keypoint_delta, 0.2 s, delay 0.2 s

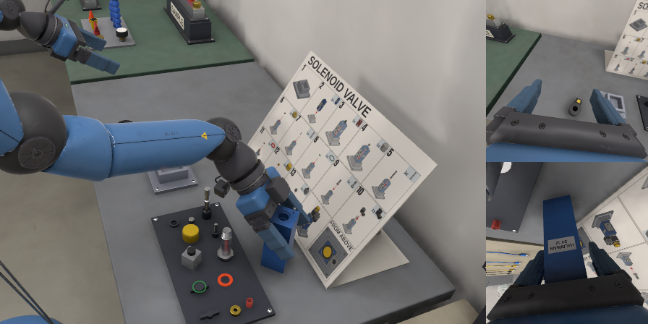R 134 622 562, 64 72 -27, 39 0 92, 81. L -279 492 960, 69 58 43, 48 8 -88, 94. Base. Camera 709, 4 63 77, 100 -7 0

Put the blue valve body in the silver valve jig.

R500507500500501500500501500 L500500500 B500500500
